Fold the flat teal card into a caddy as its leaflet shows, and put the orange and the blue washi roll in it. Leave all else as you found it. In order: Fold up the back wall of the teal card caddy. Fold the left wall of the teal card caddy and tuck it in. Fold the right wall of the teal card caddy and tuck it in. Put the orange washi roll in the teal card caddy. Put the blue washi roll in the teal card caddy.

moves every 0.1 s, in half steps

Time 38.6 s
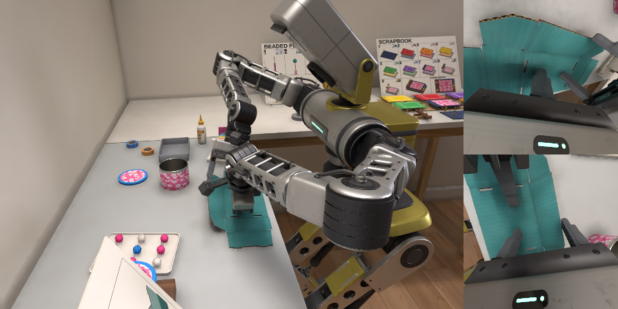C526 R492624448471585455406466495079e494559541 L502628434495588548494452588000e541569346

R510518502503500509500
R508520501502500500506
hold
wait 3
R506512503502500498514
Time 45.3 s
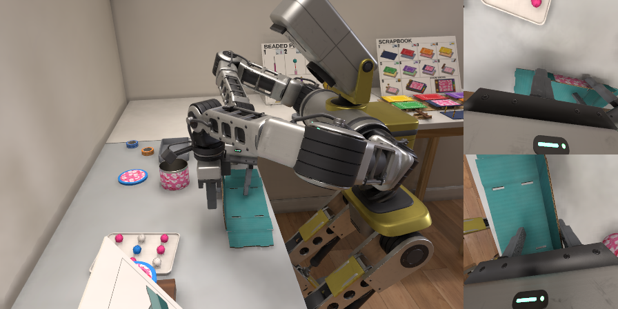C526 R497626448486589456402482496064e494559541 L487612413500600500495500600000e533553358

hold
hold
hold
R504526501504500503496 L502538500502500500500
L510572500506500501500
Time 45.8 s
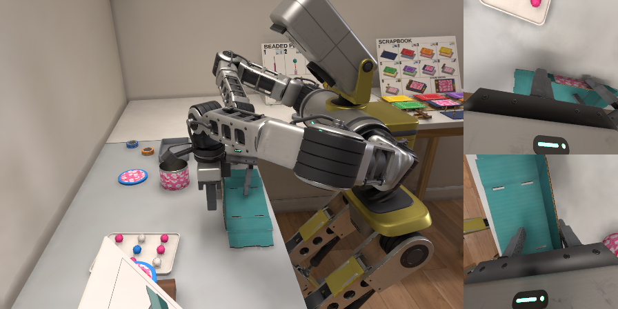C526 R498626448486589456402482495061e494559541 L487616413500600500495500600000e533555358

L522570500508500499500
L532548503508500499500
L537526506506500501500e517508483
L539510511508500501500e521498485
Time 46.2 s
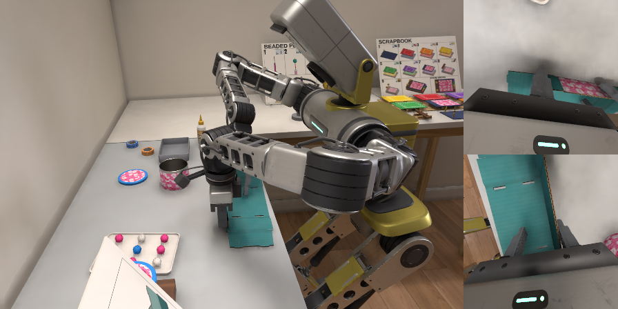C526 R498626448486589456402482495059e494559541 L492626413500600505495495600000e535560353

L536508524508502499500e509500493
L531506534
L524506538502500498500
L518504539
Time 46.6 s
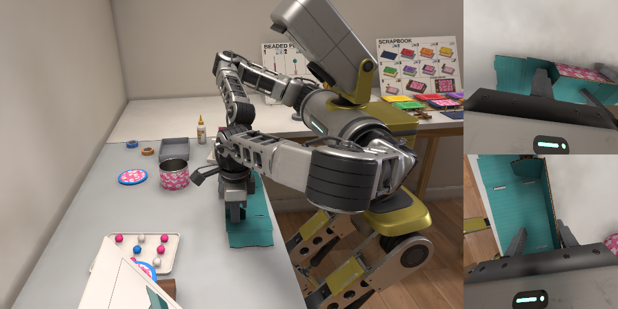C526 R498626448486589456402482495059e494559541 L500627419499600510496490599000e536559353

L511502542
L504500535
L506498487498500500500
L513494435496500499500
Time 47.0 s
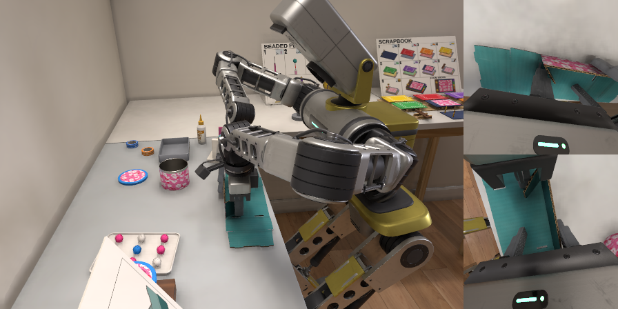C526 R498626448486589456402483495059e494559541 L502627426500600510496490599000e533558355

L517494410494500499500e568508444
L517496408494500499500
L517498410492500499500
L519502412490500498500
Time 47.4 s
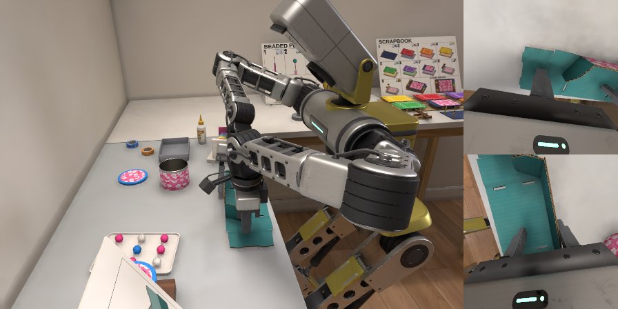C526 R498626448486589456402483495059e494559541 L506626405500600505495495600000e548562344

L513514433490500500500
L507526459492500499500
L503526482
L500516500
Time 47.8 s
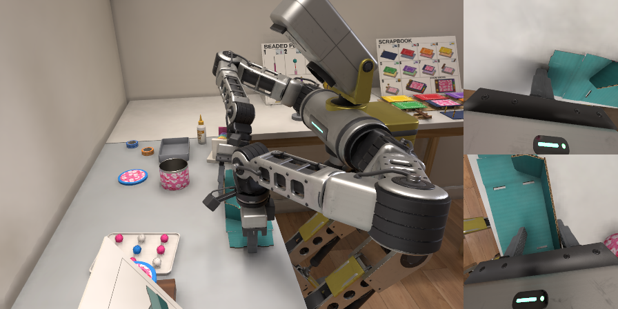C526 R498626448486589456402483495059e494559541 L509629395501600500495500600000e554566340

L498508510
L497508518
L496510522
L498508522e484490510
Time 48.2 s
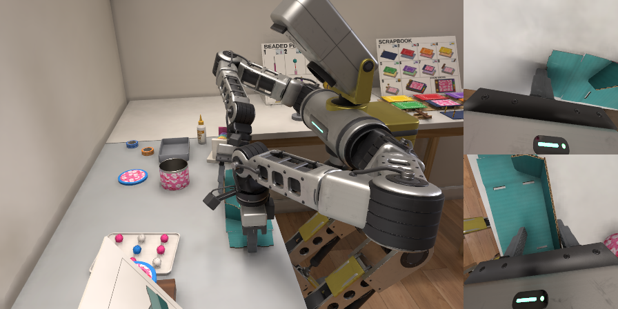C526 R498626448486589456402482495059e494559541 L509629396500600498495502600000e552565341

L498504522
L498496522
L499490520
L497482520
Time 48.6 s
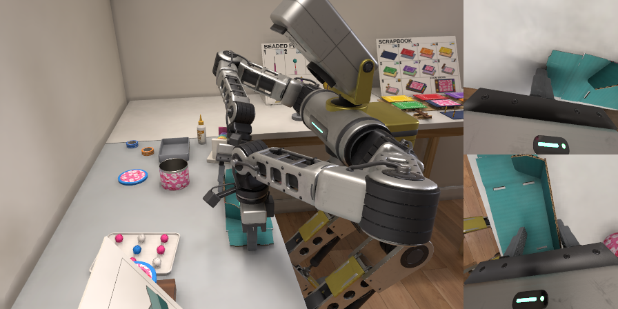C526 R498626448486589457402482495060e494559541 L509628397501600497495503600000e552563342

L497476520
L497474518
L497472520
L498472524
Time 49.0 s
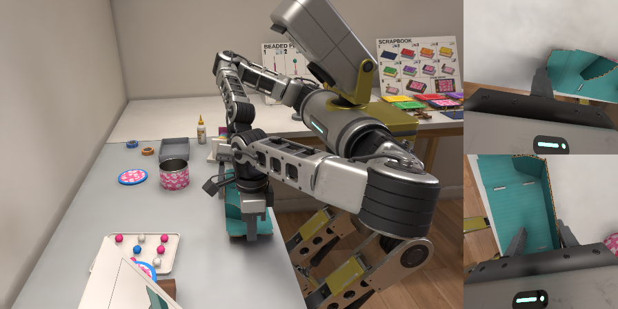C526 R498626448486589457402482495059e494559541 L508623399501600498496502600000e551561343

L498474526
L498476526
L497480528
L497482528504500501530
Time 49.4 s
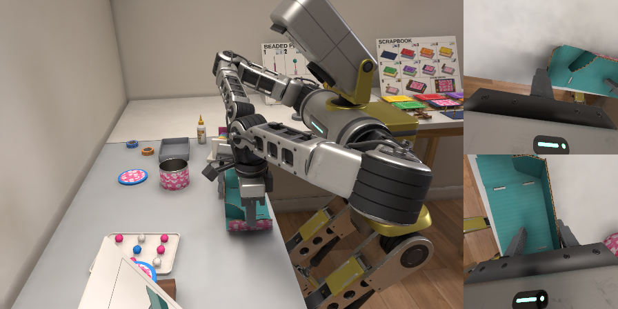C526 R498626448486589457402482495059e494559541 L508617404501600499495501600000e549558345

L494480511518500503500
L489480490532500503540
L483498481536500502524e553538464
R498526500501502504500 L481522483536500500500
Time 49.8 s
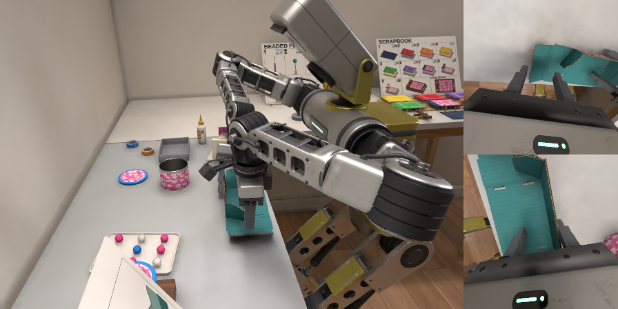C526 R498626448486589457402482495059e494559541 L506614404499598518496482598053e555563341

L479538492538500500500
L480544501536500502500
L487538504532500501500
L493530503528498501500
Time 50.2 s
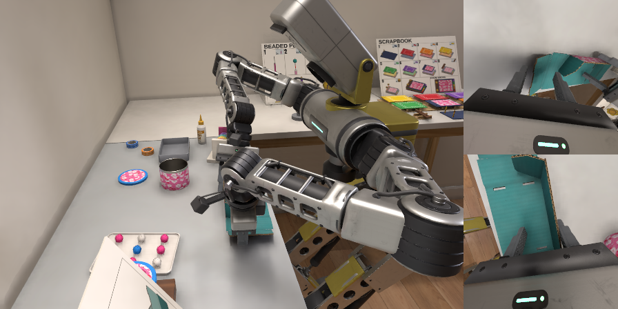C526 R498626448486589456402483495059e494559541 L503622403499590543496457590053e562572337

L498518502516498501500
hold
hold
hold
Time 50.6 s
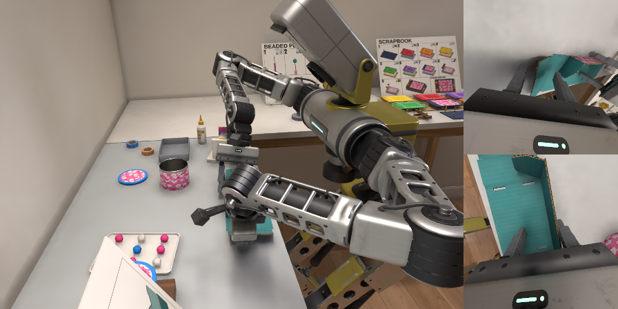C526 R498626448486589456402483495059e494559541 L503624404498587550496450587053e563574336

L495500517504500501500
L492498535506500499500
L491500541502502498500
L491502539494500501500
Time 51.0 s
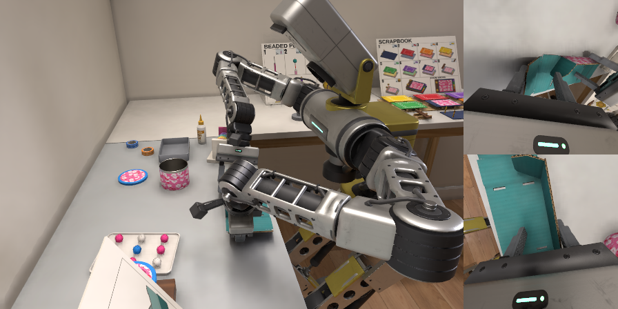C526 R498626448486589456402483495059e494559541 L502624409498586551496449586053e559573337

L494504536482500501500e454470521
L495504530472500499500e447458528
L496498522466500498500e443450537
L500486514464500498500
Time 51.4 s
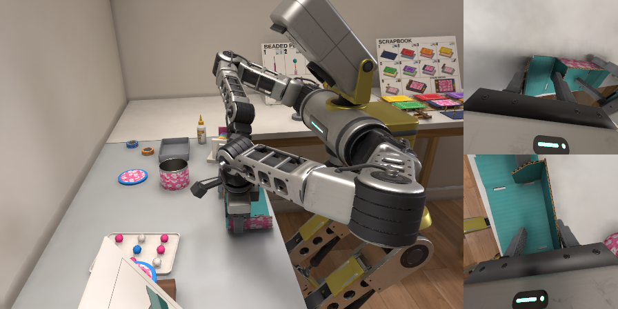C526 R498626448487589456402483495059e494559541 L501623416499595530496470595053e548565343

L500482514462500498500
L497482516464500498500
L497480520476500498500
L498478522490500498500
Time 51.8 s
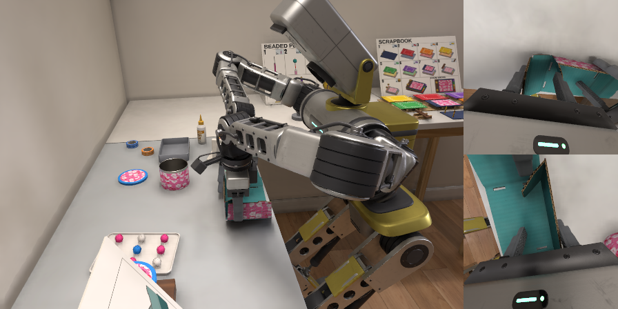C526 R498626448487589456402483495059e494559541 L501619419500600507495493600053e538555353

L504474527508500501500
L509474532522500502500
L511478532530500501500
L511482532535500500500
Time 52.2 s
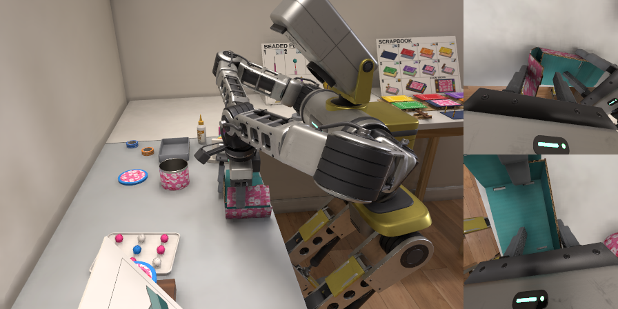C526 R498626448487589456402483495059e494559541 L503614426498597523496477597053e539555352

L513486533533500499500e520518479
L511490530526500500500
L511494530520500499500
L509498520516500499500
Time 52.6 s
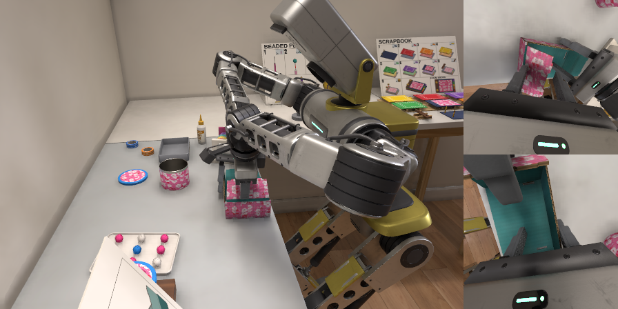C526 R498626448487589456402483495059e494559541 L505611432498592538496462592053e542558349

L510500477512500500500
L511498433510500500492
L510492404510500500500
L505486397508500499500
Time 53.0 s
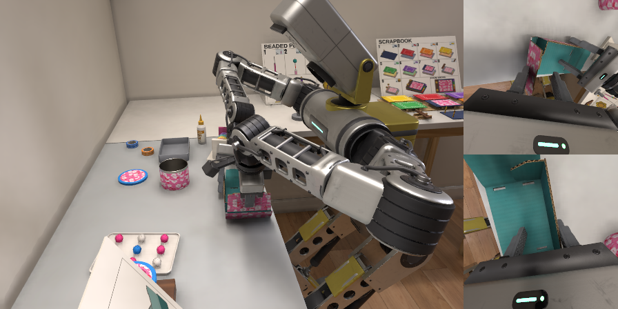C526 R498626448487589456402483495059e494559541 L508609418498589546496453588045e555565340

L502492393506500499500
L503506395506500499500
L501540421504500499500
L500568453504500499500
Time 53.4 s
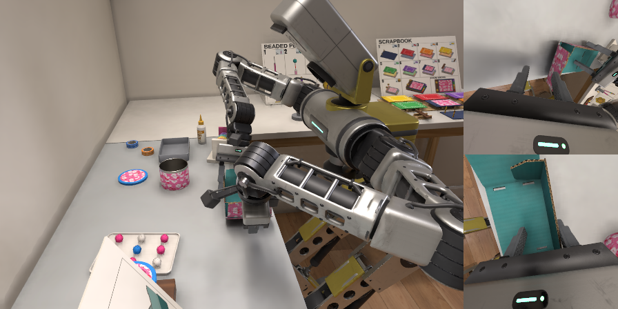C526 R498626448487589456402483495059e494559541 L508614400498586551496449586045e570575335

L500552478
L499520492500500500500
hold
hold
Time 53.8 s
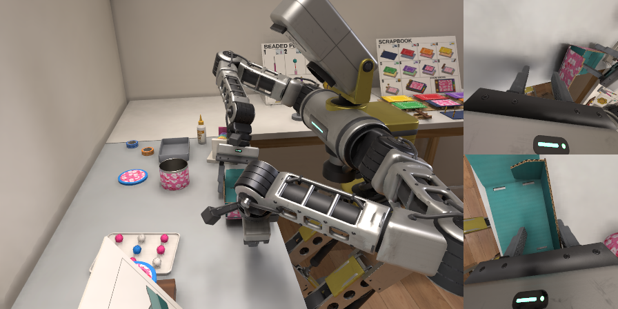C526 R498626448487589456402483495059e494559541 L508619398498586551496449586045e572577334

L496502524502500500500e487484504
L494502550e475482504
L494496558502500500500e464482508
L497488556
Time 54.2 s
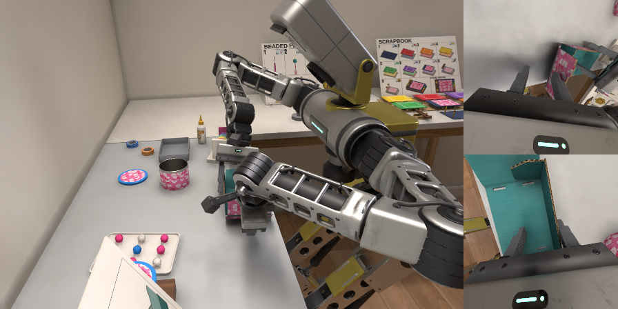C526 R498626448487589456402483495060e494559541 L508618406498585552496448585045e567574335

L497486554500500500500
L497490552498500500500
L498494548
L498498546496500499500
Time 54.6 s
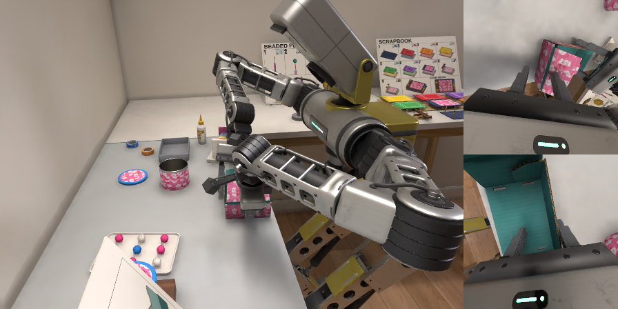C526 R498626448487589456402483495059e494559541 L508616419498586551496449586045e559570338

L499502544
L497504542
L496510538
L494514536498500500500
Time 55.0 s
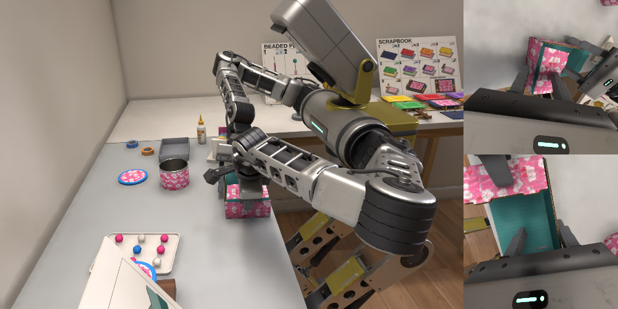C526 R498626448487589456402483495059e494559541 L507617428498587550496450587045e551567341

L496518522484500499500e459470530
L498522510468500499500
L499530508462500498500
L499532508464500498500
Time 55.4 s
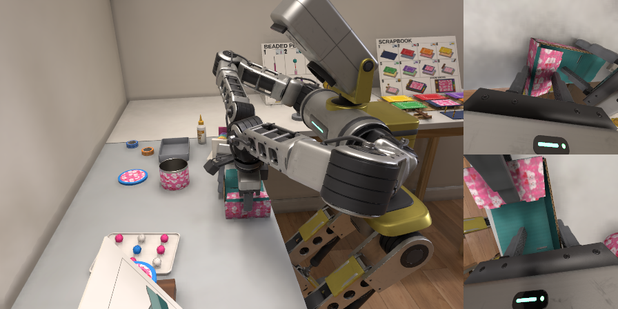C526 R498626448486589456402483495060e494559541 L507620430499596527496473596047e541558349

L497534506466500498500
L498532502466500498495
L498534500472500497500
L499528496480500499490e473484540
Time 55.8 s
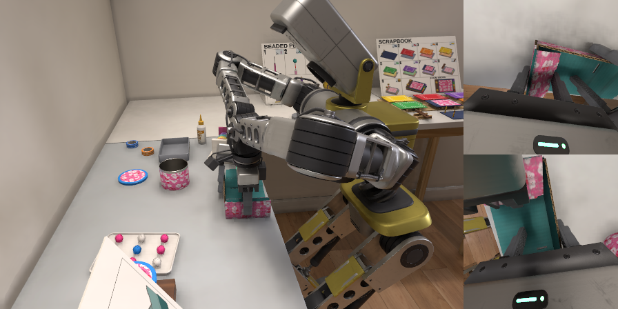C526 R498626448486589456402483495059e494559541 L507626429500600502496498600040e531552361

L499524494490500498500
L499516494500500500490
L500510490
L499504492502500498490
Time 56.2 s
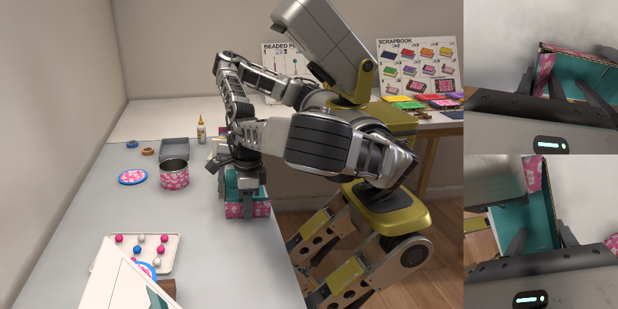C526 R498626448487589456402483495059e494559541 L507628427500600499496501600025e530551363

L500500490
L499498492502500500490
L500498490500500500490
L499496494500500500490
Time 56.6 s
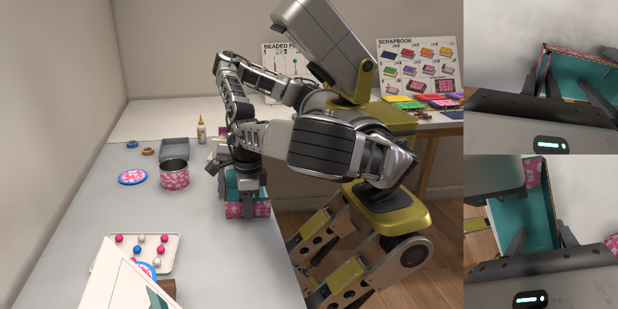C526 R498626448487589456402483495059e494559541 L507628426500600500496500600018e531552361

L499496494500500500491
L499496496500500500491
L499496496500500500492
L498496498500500500492
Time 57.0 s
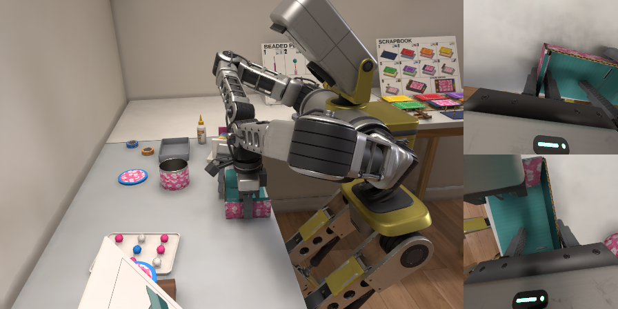C526 R498626448487589456402483495059e494559541 L507628426500600500496500600015e531552361

hold
hold
hold
hold
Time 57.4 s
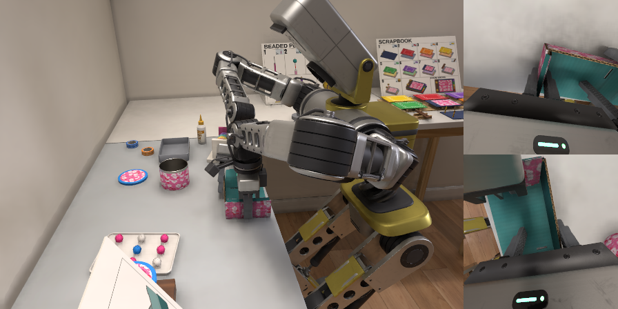C526 R498626448487589456402483495059e494559541 L507628425500600500496500600013e531552361

hold
L498494498
L499494496
R498526500
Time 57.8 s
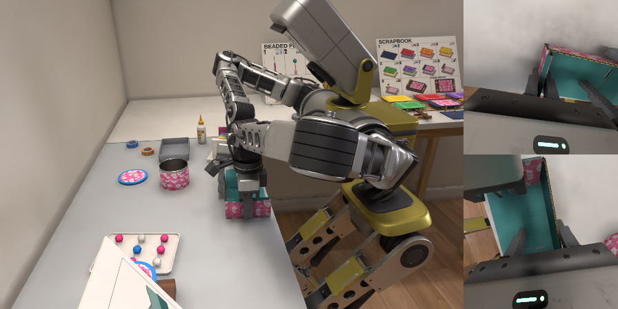C526 R498626448487589456402483495059e494559541 L507628425500600500496500600011e531552361

L499496496500500500492
hold
hold
L498496498500500500497
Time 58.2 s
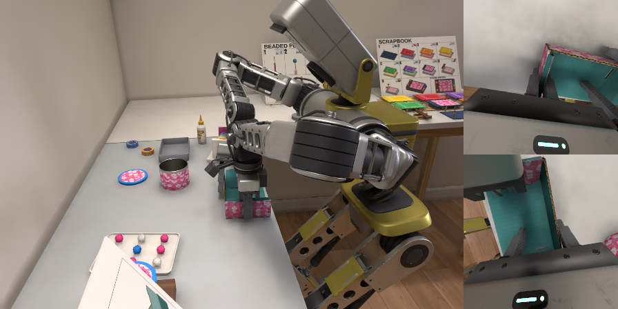C526 R498626448487589456402483495059e494559541 L507628425500600500496500600009e532552360

hold
hold
hold
hold
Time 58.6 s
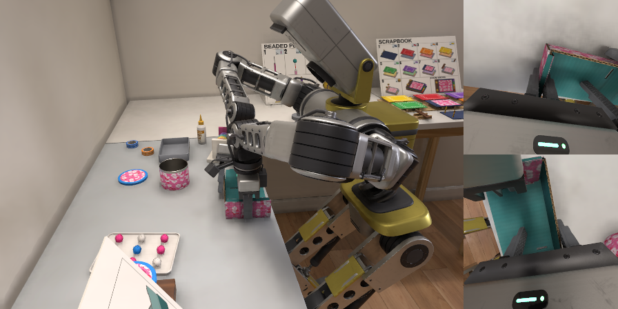C526 R498626448487589456402483495059e494559541 L507628425500600500496500600009e532552360

hold
hold
hold
hold
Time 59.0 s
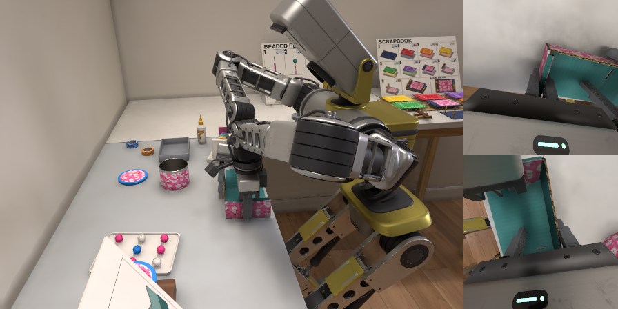C526 R498626448487589456402483495059e494559541 L507628425500600500496500600009e531552360

L498506498
L500516498
L500526500
L500534500
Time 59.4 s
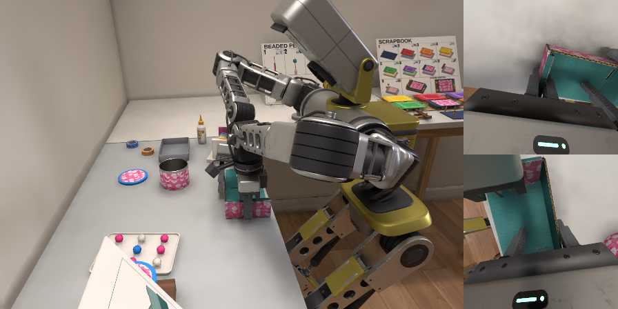C526 R498626448486589456402483495059e494559541 L507629425499600500496500600009e531552360

L500534500500500498500
L502530500
L502528500
L502524500
L502516500
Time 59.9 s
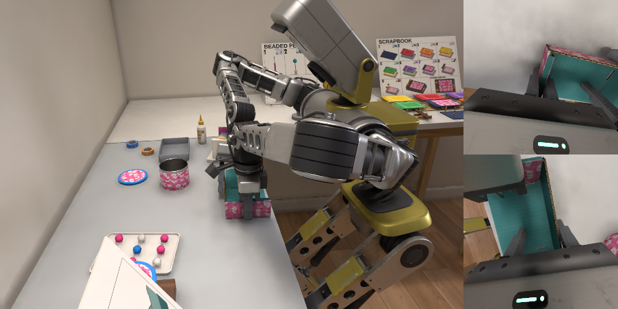C526 R498626448486589456402482495059e494559541 L507629425499600500496500600009e531552360

L502510500
L502508500
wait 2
L502504498500500498504
L500500498
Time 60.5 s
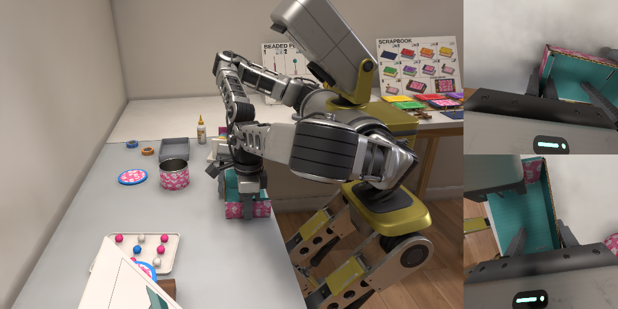C526 R498626448486589456402483495059e494559541 L507629425499600500496500600009e531552360

L502490500
L500482498
L500486498
hold
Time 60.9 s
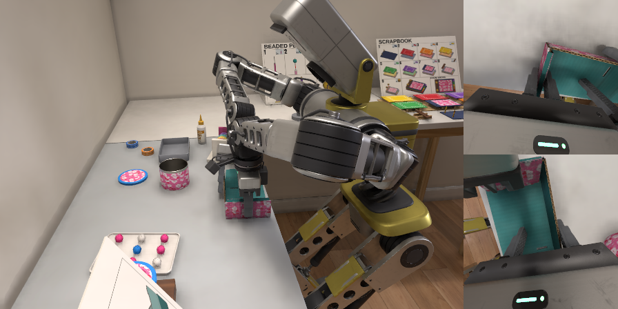C526 R498626448486589456402483495059e494559541 L508626425500600500496500600013e532552360

hold
L498502498498500498487
hold
L498502498500500500500
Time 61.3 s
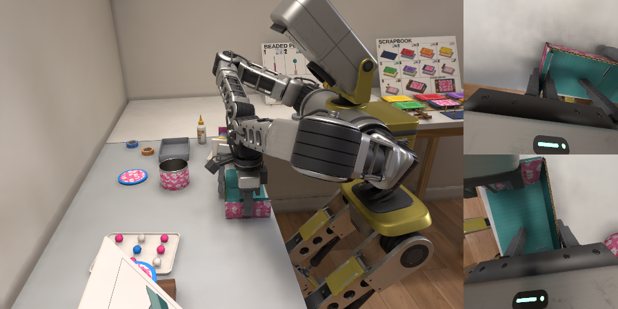C526 R498626448486589456402483495059e494559541 L508626425500600500496500600009e532552360

hold
hold
hold
hold
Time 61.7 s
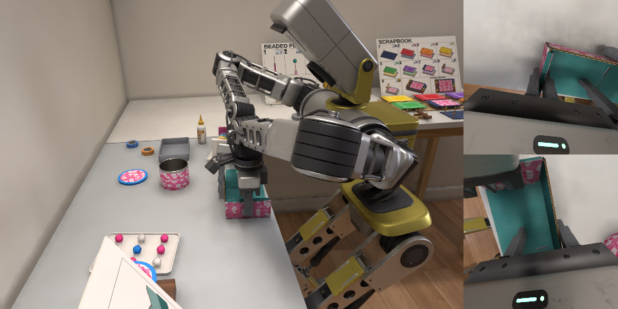C526 R498626448486589456402483495059e494559541 L508626425500600500496500600008e532552360

L498512500e499498504
L498524500
L500534500
L500544500
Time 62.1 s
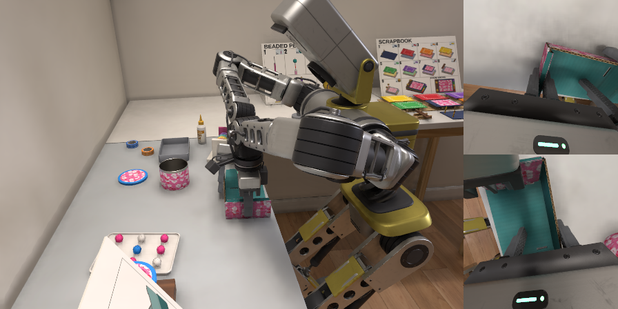C526 R498626448486589456402482495059e494559541 L507626425500600500496500600009e532551360

L500544500
hold
L500522500
L502510500
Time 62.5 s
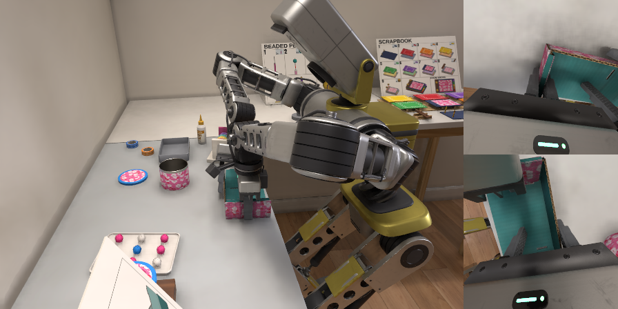C526 R498626448486589456402482496059e494560541 L507629425499600500496500600009e532552360

L502508500
hold
hold
L502504500501500496514
L504498501501500496504
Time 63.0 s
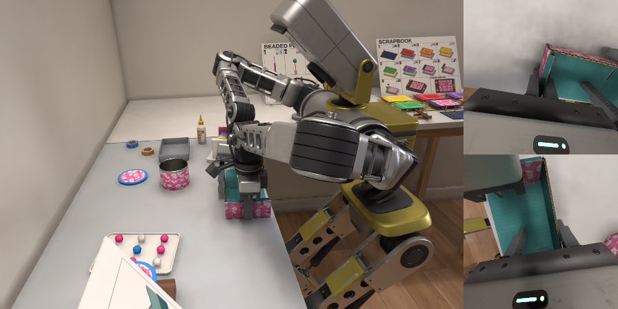C526 R498626448486589456402483495059e494560541 L508629425499600500496500600019e532552360

L514488500
L528482501500500500492
L539488498
L541498499500500498497
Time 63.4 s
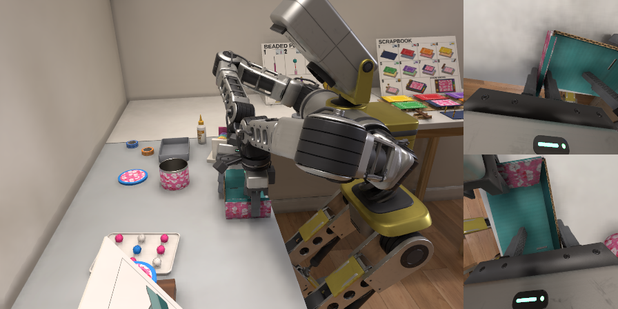C526 R498626448487589456402483495059e494560541 L513626425499600500496500600015e534551359

L527502498e509490497
L511502498e504492501
hold
hold
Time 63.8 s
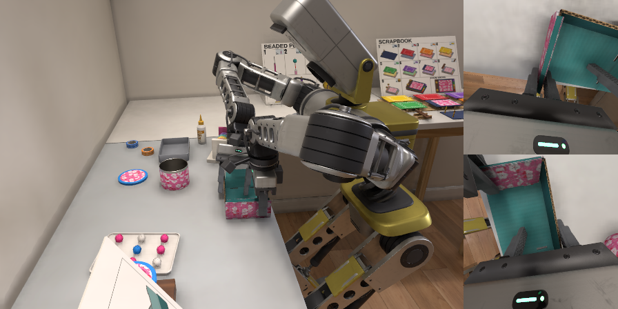C526 R498626448487589456402483495059e494559541 L516626425500600500496500600013e535549359

L500502498498500500495
hold
L500502498500500500496
hold
